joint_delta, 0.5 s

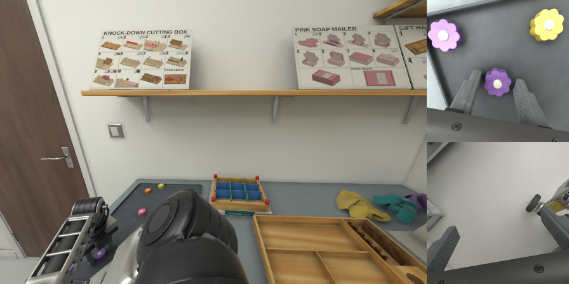R joints 145 53 -123 120 -51 115 -169, 272 -289 341, -32 -34 -88, -73 68 0, 110. L joints -52 -9 102 99 -134 92 45, -266 501 25, -14 11 -98, 60 80 0, 45. Torso joints 481. Base. Head 80 18. Camera 56 92 538, 17 94 -31, 98 -17 0

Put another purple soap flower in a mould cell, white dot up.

L500500500500500500500492 B500500500 E500500
